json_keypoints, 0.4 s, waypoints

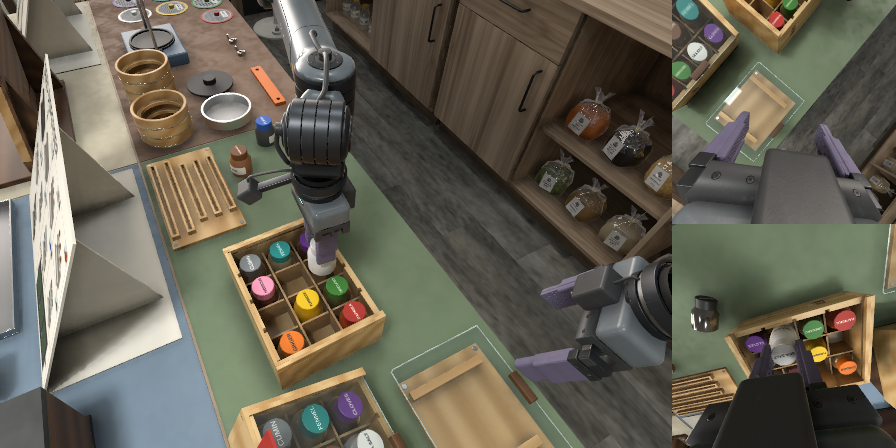R 354 -72 909, 0 0 -100, 76 65 0, 33. L 430 228 969, -11 -41 -91, -97 25 0, 94. Base. Camera 711 61 1415, -61 -19 -77, -31 95 1
{"right": {"points": [353.7, -71.9, 1029.2, 333.8, -89.2, 909.2, 374.0, -54.7, 909.2]}, "left": {"points": [442.9, 277.3, 1077.3, 374.9, 242.6, 968.6, 485.3, 213.9, 968.6]}, "base": [0.0, 0.0, 0.000]}

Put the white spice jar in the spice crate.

{"right": {"points": [353.7, -72.0, 1020.2, 335.2, -88.2, 900.2, 372.7, -55.9, 900.3]}, "base": [0.0, -0.1, 0.000]}
